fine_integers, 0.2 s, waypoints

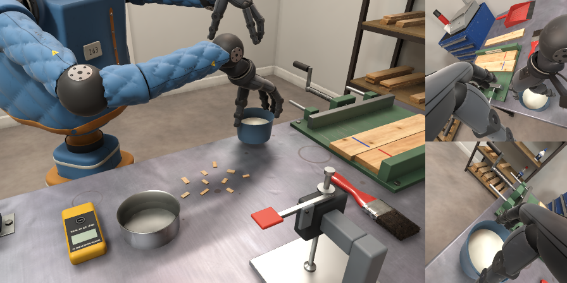R 608 -48 886, 1 1 -100, 57 82 1, 96, tips 16 -10 123, 29 104 124, 6 103 124, -17 97 121. L 536 4 1073, 0 0 -100, -100 0 0, 96, tips 17 13 122, 29 -106 123, 6 -107 125, -18 -107 121. Camera 750 -831 1277, -27 82 -51, 95 31 -1
60758,-4810,88631,9417,29896,199,9600,1634,-1005,12273,2881,10356,12403,560,10338,12429,-1704,9658,12126,53554,389,107278,22209,-22195,-53,9600,1685,1262,12196,2906,-10596,12350,560,-10687,12460,-1800,-10704,12098

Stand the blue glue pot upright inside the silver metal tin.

60733,-5004,88682,9415,29897,202,8199,1799,1134,12666,2801,8940,12720,560,9603,12462,-1664,9619,12131,53559,385,107302,22212,-22196,-40,9600,1685,1262,12197,2906,-10596,12350,560,-10687,12460,-1799,-10704,12098
